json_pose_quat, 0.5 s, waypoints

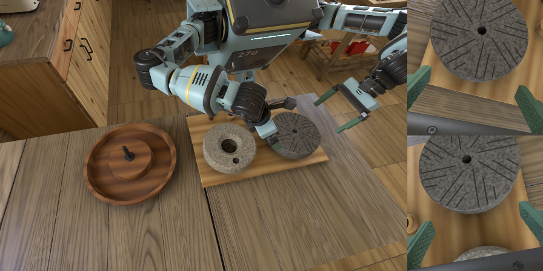R 537 -153 120, -1 56 -83, 100 0 -1, 110. L 536 62 132, 0 -54 -84, -100 -1 1, 110. Base. Camera 818 -470 634, -52 17 -84, 26 96 3
{"right": {"position": [0.537, -0.153, 0.120], "rotation": [0.210, -0.676, -0.677, -0.204], "gripper": 0.110}, "left": {"position": [0.536, 0.062, 0.132], "rotation": [0.201, 0.681, -0.676, 0.197], "gripper": 0.110}, "base": [0.000, 0.000, 0.000]}

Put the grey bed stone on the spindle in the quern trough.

{"right": {"position": [0.536, -0.138, 0.109], "rotation": [0.212, -0.674, -0.676, -0.211]}, "left": {"position": [0.535, 0.057, 0.109], "rotation": [0.212, 0.676, -0.673, 0.214]}}
